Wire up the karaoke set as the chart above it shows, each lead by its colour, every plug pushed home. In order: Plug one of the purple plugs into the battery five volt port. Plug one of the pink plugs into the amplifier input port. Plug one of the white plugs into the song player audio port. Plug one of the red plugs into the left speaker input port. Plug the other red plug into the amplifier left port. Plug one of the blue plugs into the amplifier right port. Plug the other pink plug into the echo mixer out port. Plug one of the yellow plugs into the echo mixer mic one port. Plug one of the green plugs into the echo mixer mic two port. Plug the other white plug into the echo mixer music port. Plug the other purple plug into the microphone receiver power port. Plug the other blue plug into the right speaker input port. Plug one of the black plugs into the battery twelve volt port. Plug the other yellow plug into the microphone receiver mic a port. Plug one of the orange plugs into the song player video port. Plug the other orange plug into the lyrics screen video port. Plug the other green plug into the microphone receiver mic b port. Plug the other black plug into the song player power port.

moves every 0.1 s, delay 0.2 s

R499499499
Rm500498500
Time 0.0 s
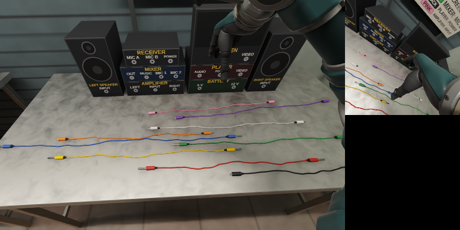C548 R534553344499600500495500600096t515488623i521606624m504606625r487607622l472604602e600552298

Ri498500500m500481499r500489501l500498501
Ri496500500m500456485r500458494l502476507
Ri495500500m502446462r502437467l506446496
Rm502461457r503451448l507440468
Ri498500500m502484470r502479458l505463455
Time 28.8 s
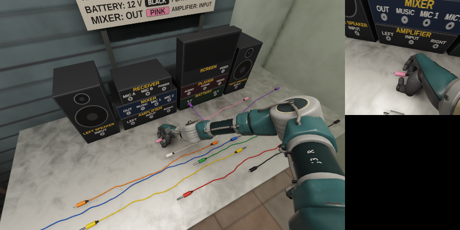C548 R488662354450585482466500594013t517528606i517567608m506544574r490540566l479539560e579572310

Rt501505500i501495500
hold
Ri500495500
Rt500502500i500495500
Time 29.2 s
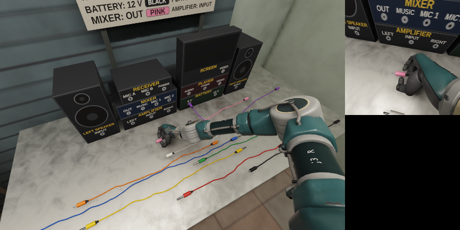C548 R488662354450585482466500594007t518531607i518563608m506544574r490540566l479539560e579572310

Ri501495500
Rt500502500i501495500
Rt500501498i500497498
Rt501508496i502491495m500500498r500500498l500500498
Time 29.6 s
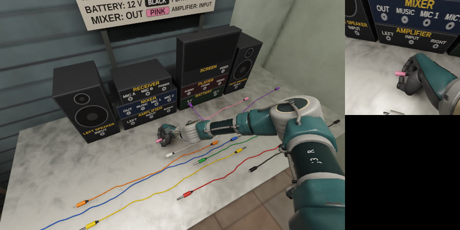C548 R488662354450585482466500594004t518533607i519558609m506544574r490540566l479539559e579572310

Rt502514492i503486491m500500497r500500497
Rt502516492i503485491m500500497r500500497l501500497
Rm500500497r500500497
Ri503486492m500500497r500500497l501501497
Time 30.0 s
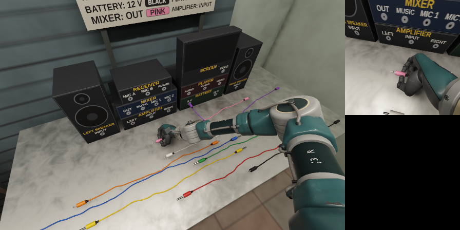C548 R488662354450585482466500594002t518534606i519557607m506544571r490540563l479539557e579572310

Rt500511494i502489494m500500497r500500497
Rt500507497i501493497m500500497r500500497l500500498
Rm500500497r500501497l500500498
Rm500500497l500500498
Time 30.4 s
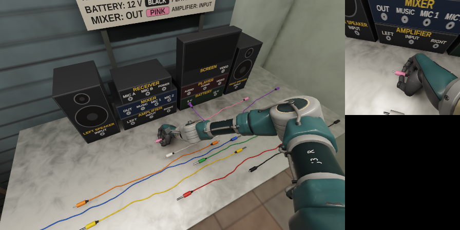C548 R488662354450585482466500594002t518534606i518557608m506544567r490540560l479540554e579572310

R499497499i501492496m500500497r500501498l500501498
R499491499
R499482499500502500500t500508496m500501498r500501499l500501499
R498473499500506500500t500509496i502491496l500501499e503480502
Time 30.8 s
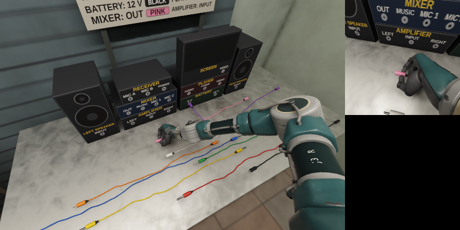C548 R488661354450585482466500594002t518534607i518557608m506544564r490541557l479540552e579570310

R498469501498511499500r499501499e501475503
R498471503494516499500i502491495r499501499e496471505
R498479504489520499500t501510494i502490494e489472507
R498487504486521499500t501512493i502488493
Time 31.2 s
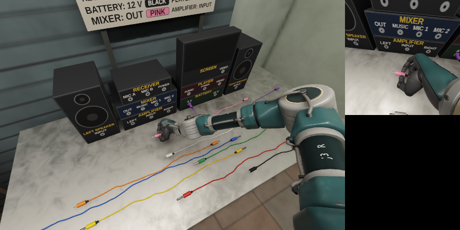C548 R488650355448584487482504598002t518534607i519557608m506545563r490542556l478541551e580561311

R499494505485522499500t501514492i501487492e487489506
R499497505486524500500e490497505
R499497505490525500500t502515491i503486491
R498497504494526500500t502516491i502485490
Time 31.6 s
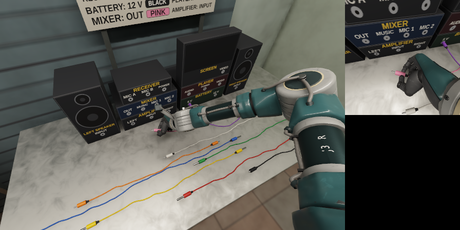C548 R488645357443582488516525596002t518534607i520557608m506545563r490542556l478541551e575555313

R498501503498526498500
R498504503503526496500e489526502
R497509503507525494500e484538501
R497513503510524491500e477543500
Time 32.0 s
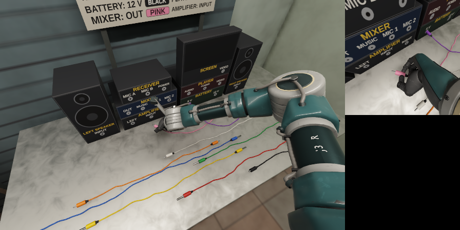C548 R487646360444583507551527581002t518534606i518557608m506545563r490542556l478541551e571561315

R495514505511523489500e468544499
R492513509511522489500e461543497
R489512514509519491500e459540494
R485511521506516494500e458534492
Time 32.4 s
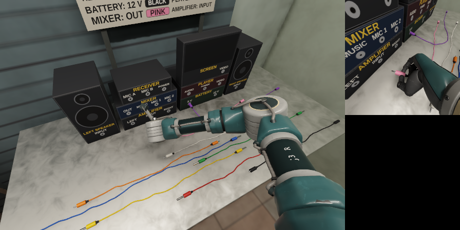C548 R486651364464586536579508561002t518534606i518557608m506545563r490542556l478541551e558579314

R486509522504513496500e462529490
R489507518502508498500e471522491
R494504511501504499500e483513494
R497501505t501514493i503487492
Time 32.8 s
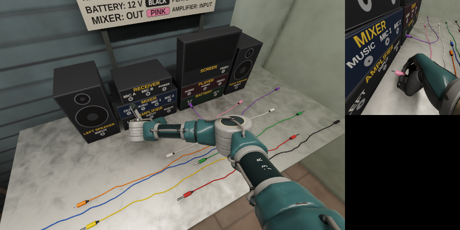C548 R482656373477586546589500545002t518534606i518557608m506545563r490542556l478541551e544592311

Rt501512494i503488493r500501499
Rt500510495i502490494
hold
hold
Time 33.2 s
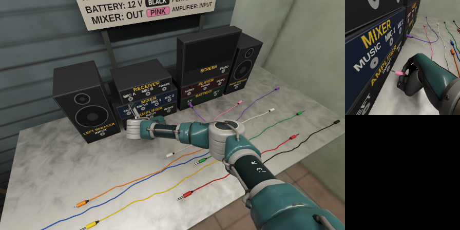C548 R481656374478586547590499544002t518534606i518557608m506545563r490543556l478542551e541593310

R500500499t501510495
hold
R500500499
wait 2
R499500502500501500500
R499500504500503501500
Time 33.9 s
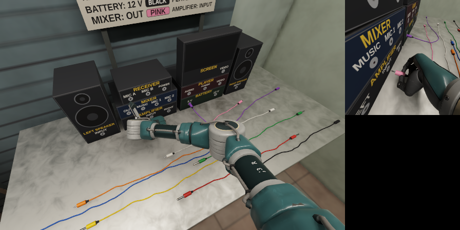C548 R481656374478585547590499544002t518534606i518557608m506545563r490543556l478542551e542593310

R498500504
R498500504501502500500
R499500504
R499500503
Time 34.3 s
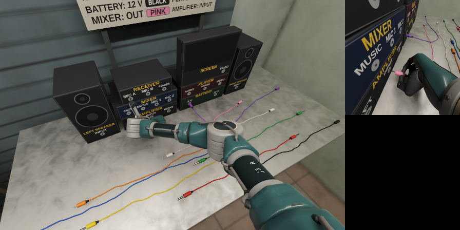C548 R481656376478585548591500541002t518534606i518557608m506545563r490543556l478542551e539593310

R498499502
R497498502
R497498502500500500500
Rt501512494i502488493
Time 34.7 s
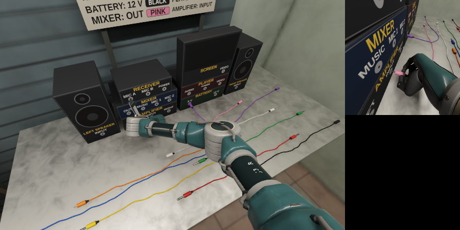C548 R481656378479585548591499541002t518534606i518557608m506545563r490543555l478542551e538593310

R498499501t502513493i503487492
Rt502514492i501485490
Rt503516491i499484489
Rt503511495i502489493
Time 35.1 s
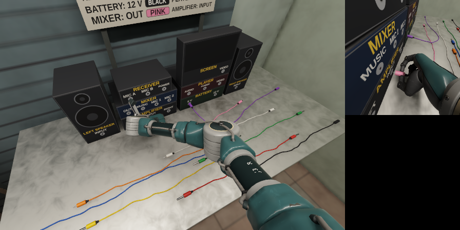C548 R480656378479585548591500540002t517534606i521557609m506545563r490543555l478542551e537593310

Rt502509496i502490494
Rt502507497i501492495
hold
Rt502508496
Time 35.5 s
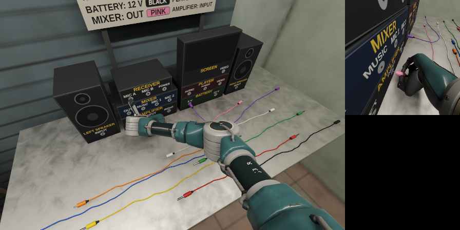C548 R480656378479585548591500541002t517534607i519557608m506545563r490543555l478542551e538593310

R501499496t502509496i502491495
R504499491
R504500491i502491494
R502500495i502490494
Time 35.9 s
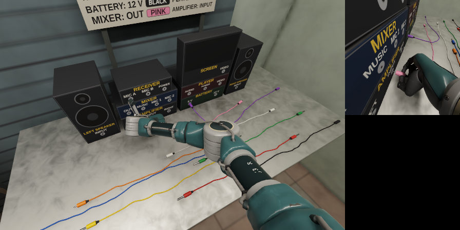C548 R481656377479585548591500541002t518534607i519557608m506545563r490543555l478542551e539593310

hold
hold
hold
R498501500499501500500
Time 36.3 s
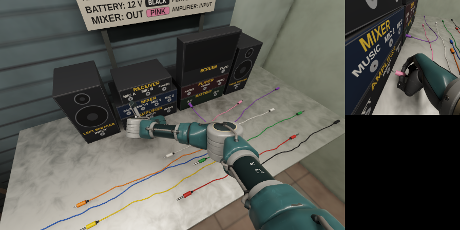C548 R482656376479585548591500541002t518534607i520557609m506545563r490543555l478542551e540593310

R498502502499502500500
R498503503499502499500
R498503503499502499500t502510495i500490493
R497502503i500489493
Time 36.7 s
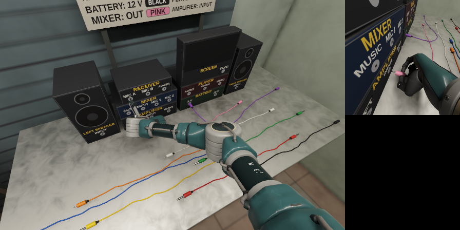C548 R481657376480586548592500539002t518534607i520557609m506545563r490543555l478542551e538594309

R498500503t503511495
R498499503
R498498504500500500500
Rt503513494i503488492
